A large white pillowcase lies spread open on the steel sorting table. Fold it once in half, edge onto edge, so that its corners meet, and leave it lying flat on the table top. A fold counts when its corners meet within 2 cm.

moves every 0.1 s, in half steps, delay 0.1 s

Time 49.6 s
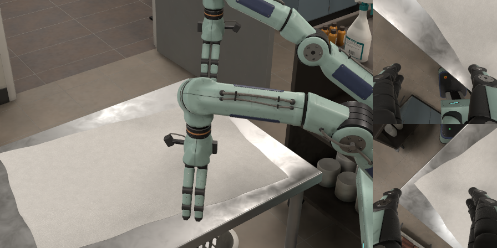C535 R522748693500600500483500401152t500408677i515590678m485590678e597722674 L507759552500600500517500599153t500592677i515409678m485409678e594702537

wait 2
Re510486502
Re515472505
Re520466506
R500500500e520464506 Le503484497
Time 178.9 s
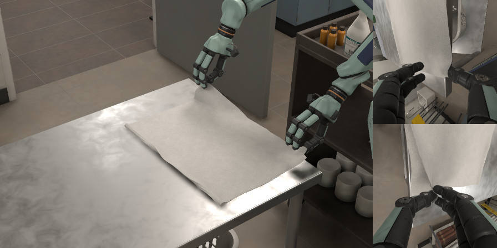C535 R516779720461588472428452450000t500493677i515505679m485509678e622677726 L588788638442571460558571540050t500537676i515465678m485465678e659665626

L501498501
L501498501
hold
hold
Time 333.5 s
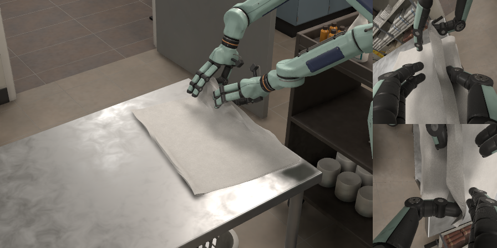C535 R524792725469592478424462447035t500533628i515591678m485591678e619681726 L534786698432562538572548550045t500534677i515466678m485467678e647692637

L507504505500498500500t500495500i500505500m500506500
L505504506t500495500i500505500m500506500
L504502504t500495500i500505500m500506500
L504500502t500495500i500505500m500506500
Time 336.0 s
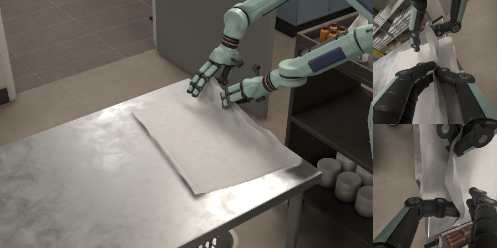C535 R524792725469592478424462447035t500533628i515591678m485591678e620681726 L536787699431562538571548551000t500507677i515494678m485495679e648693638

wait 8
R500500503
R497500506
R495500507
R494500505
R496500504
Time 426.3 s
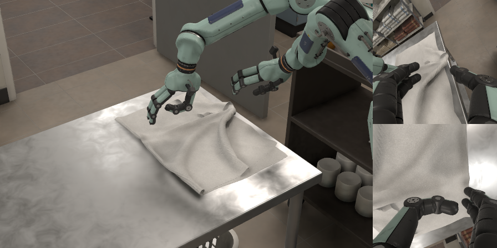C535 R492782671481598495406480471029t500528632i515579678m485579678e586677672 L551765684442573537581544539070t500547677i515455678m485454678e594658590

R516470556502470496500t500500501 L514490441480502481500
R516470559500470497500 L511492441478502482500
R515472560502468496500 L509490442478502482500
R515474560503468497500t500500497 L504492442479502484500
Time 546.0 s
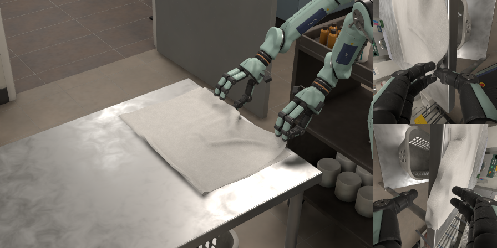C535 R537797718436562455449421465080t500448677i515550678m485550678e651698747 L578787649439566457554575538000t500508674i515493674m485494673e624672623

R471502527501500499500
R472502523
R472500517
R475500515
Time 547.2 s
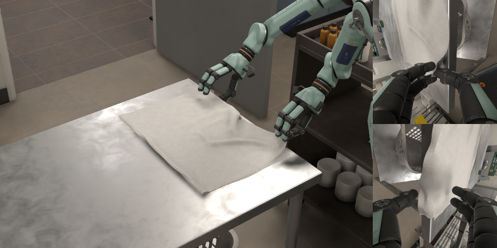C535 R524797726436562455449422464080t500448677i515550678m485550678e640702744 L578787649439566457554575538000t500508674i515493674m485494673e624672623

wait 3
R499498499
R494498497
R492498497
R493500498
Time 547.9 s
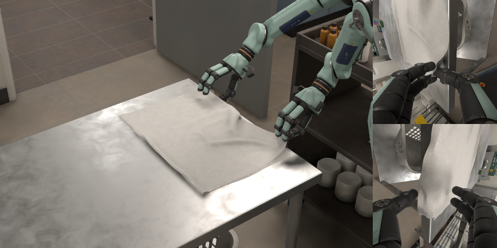C535 R523797726436562455449422464080t500448677i515550678m485550678e639702744 L578787649439566457554575538000t500508674i515493674m485494673e624672623

R494498500
R494496500
hold
hold
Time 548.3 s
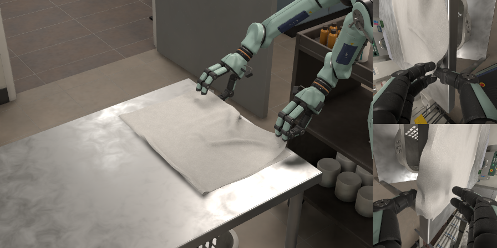C535 R522796726436562455449422464080t500448677i515550678m485550678e638702743 L578787649439566457554575538000t500508674i515493674m485494673e624672623

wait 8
Rt500501499
hold
hold
hold
Rt500500501
hold
hold
hold
hold
hold
hold
Rt500500499
hold
hold
R500496500
R501492501
R500488503
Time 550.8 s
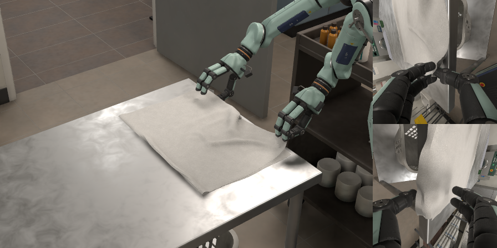C535 R522796726436562455449422464080t500448676i515550678m485550678e638701743 L578787649439566457554575538000t500508674i515493674m485494673e624672623

R499488501t500500501
R499486501
R500486500
R501486501
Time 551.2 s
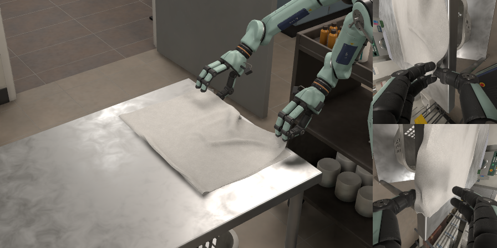C535 R522793726436562455449422464080t500448677i515550678m485550678e638700743 L578787649439566457554575538000t500508674i515493674m485494673e624672623

R501486501
R501486499
R500488497
R500490500
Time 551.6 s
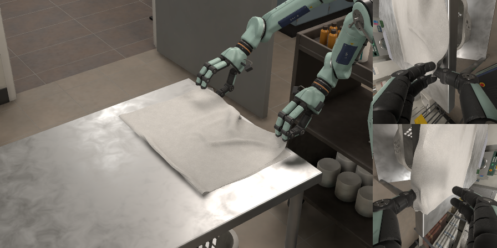C535 R522791726436562455449422464080t500448677i515550678m485550678e639698743 L578787649439566457554575538000t500508674i515493674m485494673e624672623

R500490500
hold
hold
hold
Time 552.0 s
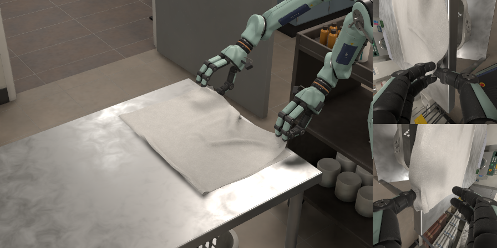C535 R522789726436562455449422464080t500448677i515550678m485550678e639696743 L578787649439566457554575538000t500508674i515493674m485494673e624672623

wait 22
R500496500
R500492500
R501488499
R501488499
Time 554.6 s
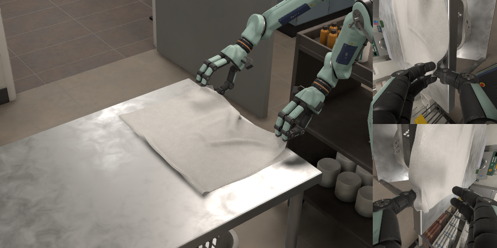C535 R522788726436562455449422464080t500448677i515550678m485550678e639696743 L578787649439566457554575538000t500508674i515493674m485494673e624672623

R503488500
R503490500e500488497
R501490499e502486496
R501490499e501492499
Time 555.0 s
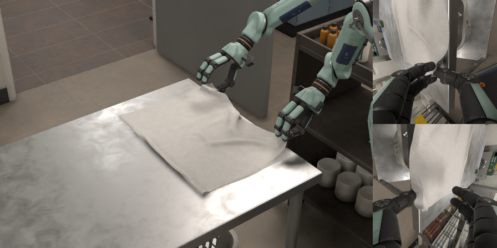C535 R523785726436562455449422464080t500448677i515550678m485550678e640693742 L578787649439566457554575538000t500508674i515493674m485494673e624672623

Re503498500
hold
hold
hold
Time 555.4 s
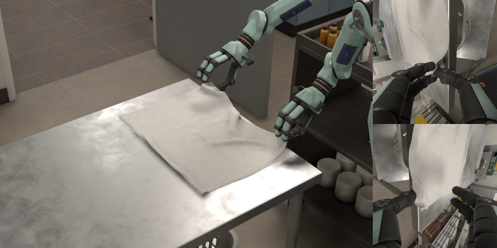C535 R523784726436562455449422464080t500448677i515550678m485550678e640693742 L578787649439566457554575538000t500508674i515493674m485494673e624672623

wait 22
R501502501i500499500m500499500
R503506503t500504500i500496500m500496500
R503508503t500505500i500495500m500495500
R503508503i500495500m500495500
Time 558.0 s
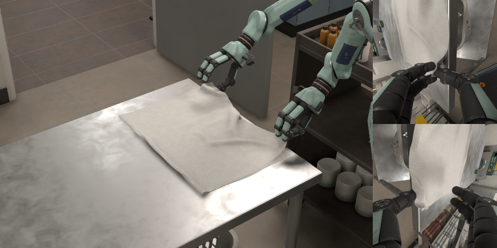C535 R523785727436562455449422464077t500449677i515548678m485548678e640693742 L578787649439566457554575538000t500508674i515493674m485494673e624672623

R504508504t500505500i500495500m500495500
R507508505t500505500i500495500m500495500
R507510505t500505500i500495500m500495500
R505510506t500505500i500495500m500495500
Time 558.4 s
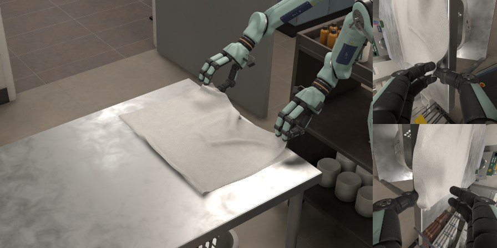C535 R524787728436562455449422464065t500455677i515543678m485543678e641695743 L578787649439566457554575538000t500508674i515493674m485494673e624672623

R504510504t500506500i500495500m500495500
R506508503t500506500i500495500m500495500
R506508503t500506500i500495500m500495500
R506508503t500506500i500495500m500495500
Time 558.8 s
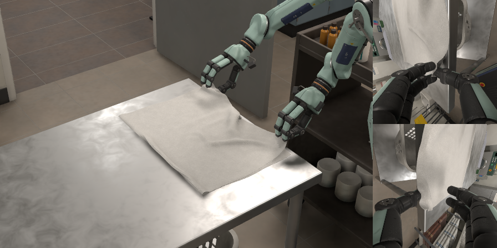C535 R525789729436562455449422464053t500462677i515537678m485537678e642696744 L578787649439566457554575538000t500508674i515493674m485494673e624672623

R506508503t500506500i500494500m500495500
R506508503t500506500i500494500m500495500
R506506503t500506500i500495500m500495500
R504504502t500506500i500495500m500495500
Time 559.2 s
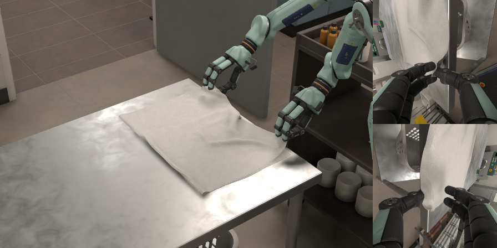C535 R526791729436562455449422464041t500468677i515531678m485532678e642697744 L578787649439566457554575538000t500508674i515493674m485494673e624672623

R503502500t500506500i500495500m500495500
R503500500t500506500i500495500m500495500
Rt500506500i500495500m500495500
Rt500506500i500495500m500495500
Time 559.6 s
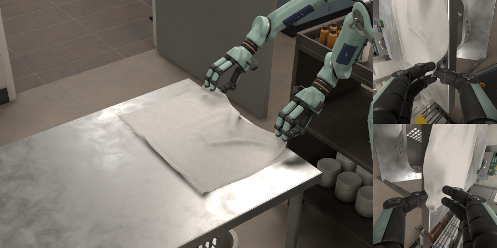C535 R527792729436562455449422464028t500475677i515526678m485526678e643698744 L578787649439566457554575538000t500508674i515493674m485494673e624672623

Rt500506500i500495500m500495500
Rt500506500i500494500m500495500
Rt500506500i500494500m500495500
Rt500506500i500494500m500495500
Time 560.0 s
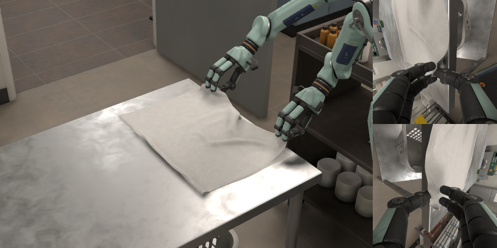C535 R527792730436562455449422464014t500483677i515519678m485520678e643697744 L578787649439566457554575538000t500508674i515493674m485494673e624672623

Rt500506500i500494500m500495500
Rt500506500i500494500m500495500
Rt500506500i500494500m500495500
Rt500506500i500494500m500495500
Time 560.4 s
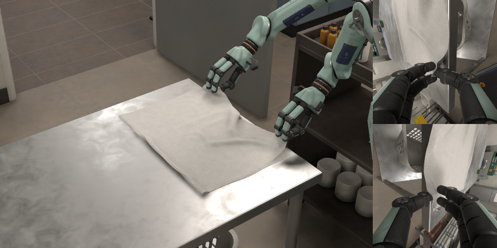C535 R527792730436562455449422464000t500491677i515512678m485514678e643697744 L578787649439566457554575538000t500508674i515493674m485494673e624672623

Rt500501500i500494500m500494500
Rt500501499i500494500m500494500
Ri500494499m500494499
Rm500493499
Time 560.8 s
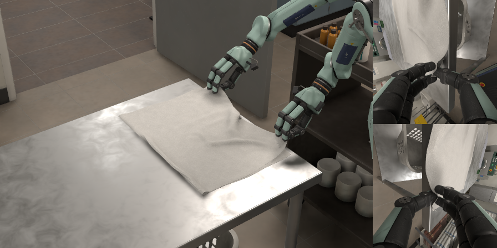C535 R527791730436562455449422464000t500491678i515508679m485510679e643697744 L578787649439566457554575538000t500508674i515493674m485494673e624672623

Rt500508497i500495498m500495498
Rt500510496i500494497m500494497
Rt500511496i500493497
Rt500509497i500495498m500495498
hold
hold
Ri500494497
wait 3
Rt500497499i500500498m500496497
Rt500509492i500499497
Rt500509492i500498497m500495496
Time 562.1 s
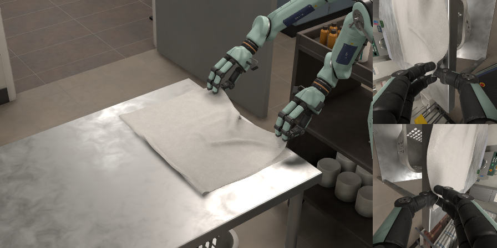C535 R527791730436562455449422464000t500490678i515507678m485508678e643697744 L578787649439566457554575538000t500508674i515493674m485494673e624672623

Ri500496496m500495496
R500500500i500494496m500493496
Ri500494495m500492495
Ri500493495
Ri500492495m500491495
Ri500491495m500491495
Ri500491494m500490494
hold
Rt500507497
Rm500489494
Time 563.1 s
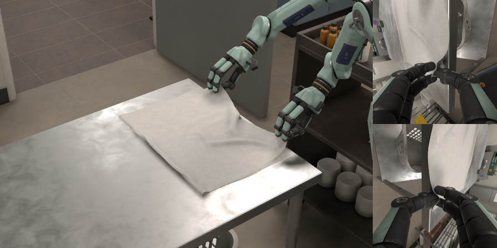C535 R527792730436562455449422464000t500493673i515507674m485509675e643697744 L578787649439566457554575538000t500508674i515493674m485494673e624672623

hold
R500498500
R497494500 L500496497
R494488500 L502494496
R490480498 L502490493
R489474497 L502486490
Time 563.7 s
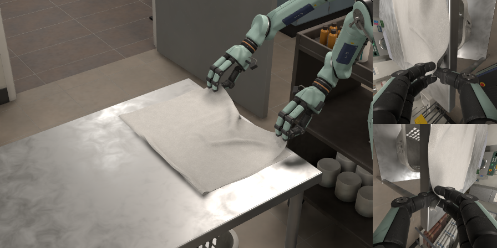C535 R526790730436562455449422464000t500493673i515507674m485509675e643697744 L578786649439566457554575538000t500508674i515493674m485494673e624671623

R489470497502500496500 L499480487500500497500
R487466495505500493500 L498476486503500494500
R483462494506500492500 L496472484505500493500
R481462488507500490500 L495468483505500493500
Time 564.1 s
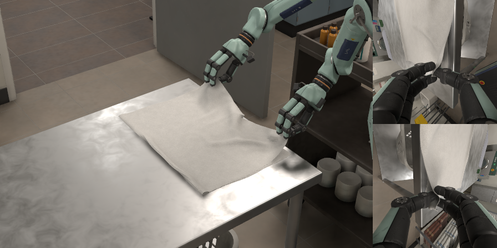C535 R523782729438566457446425462000t500492673i515507674m485508675e639689740 L578781646441569459557572540000t500508674i515493674m485494673e622664618

R479464489509500489500 L493466487505500493500
R479464489509500489500 L492466488506500492500
R481466491508500488500 L493472487505500490500
R483470494506500489500 L495476488503500492500
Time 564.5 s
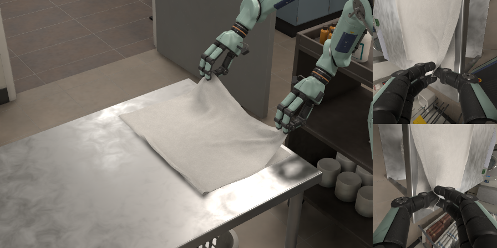C535 R519776727443572460441431459000t500492673i515507674m485508675e634682735 L576775644444573461560568542000t500508674i515493674m485494673e620659612

R486478494506500492500 L495482491503500494500
R489484497 L497488494
R494492497503500497500 L500492497501500499500
hold
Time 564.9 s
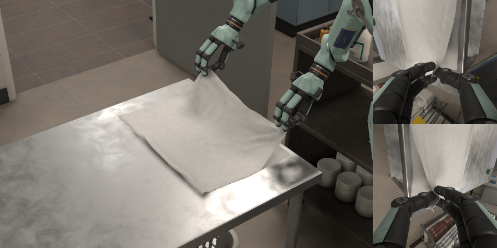C535 R517772726447576463437435456000t500492674i515507674m485508675e629676729 L576771642447576463563565543000t500508674i515493674m485494673e617654606

R500500500500500500500 L500500500
hold
hold
hold
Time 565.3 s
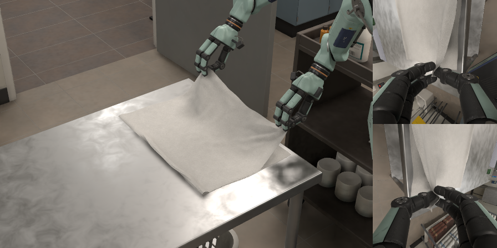C535 R517772726447576463437435456000t500492674i515507674m485508674e628676729 L576771642447576463563565543000t500508674i515493674m485494673e617654606

hold
hold
hold
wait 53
R492484494503500494500 L492486491503500494500
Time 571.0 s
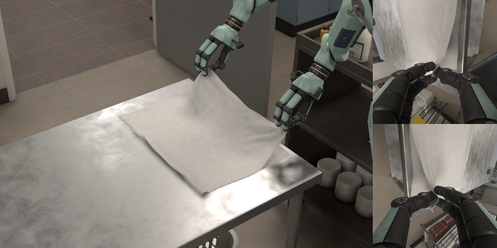C535 R517772726447576463437435456000t500492674i515507674m485508674e628676729 L576771642447576463563565543000t500508674i515493674m485494673e617654606

R482468489507500490500 L482470484509500489500
R471448480512500483500 L474452475512498483500
R466438475515500478500 L470440471515498478500
R457430471518500475500 L464430468518500475500
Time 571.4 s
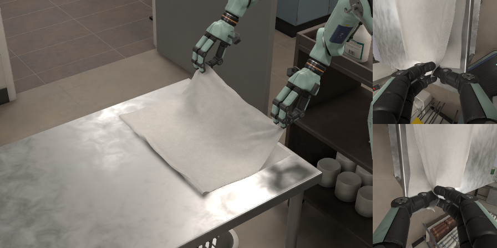C535 R513764724454583467432444453000t500492674i515507673m485508674e621670720 L572764639454583468568556547000t500508674i515493674m485495673e610646592

R453428467519500474500 L458426463518500475500
R448428464519500480500 L452426460516500477500
R445430464516502485500 L449428460514498479500
R446434460512502495500 L444432457510498485500
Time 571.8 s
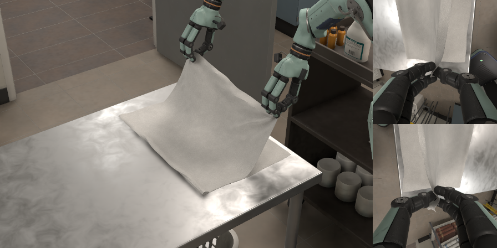C535 R503750717468592479425461447000t500492674i515507673m485508674e607668704 L563749631469593479576537553000t500508674i515493674m485495673e603639569

R445436453508502503500 L439436455505500490500
R445438453504502510500 L435438454503500494500
R441440454501502516500 L434438455
R438442457501502518500 L432440454
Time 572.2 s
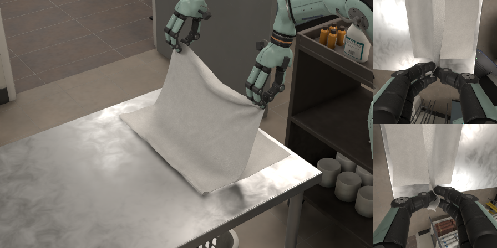C535 R493738709466593483425462446000t500492674i515507673m485508674e602668697 L552737623476595483578530555000t500508674i515493674m485495673e602637559

R438444454502502520500 L437444452
R438448451502502523500 L433448451
R438450451500502524500 L431452452
R438456451500502524500 L430456453
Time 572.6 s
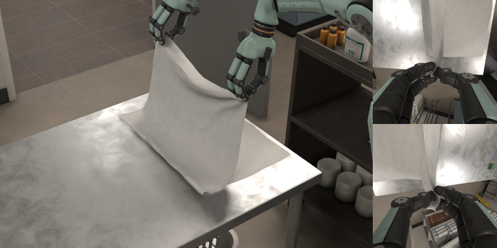C535 R478724698451586485431451447000t500492674i515507673m485508674e598668690 L536724612476596483578529555000t500508674i515493674m485495673e600637550

R440462452500502527500 L430460453
R438466451502502528500 L428466452
R437470452502504531500 L430470451
R434474449500504530500 L433474451
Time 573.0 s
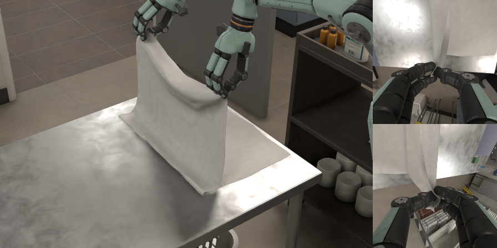C535 R466717689438577486439441447000t500492674i515507673m485508674e597667686 L523716603476596483578529555000t500508674i515493674m485495673e597639548

R435476451500502530500 L434476452e472522485
R439482455500502530500 L434482452e468524486
R442488461502502528500 L435488454e468526489
R449496463500502527500 L444492460e467530487
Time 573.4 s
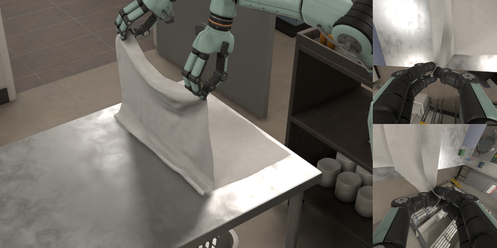C535 R450711678422561488452429448000t500492674i515507673m485508674e593670681 L507711591476596483578529555000t500508674i515493674m485495673e589644545

R455504463502502526500 L448494464e462534483
R459504464500502524500 L455498469e465534483
R462502467501502521500 L460500472e471532486
R470500479501502516500 L468500478e478526491
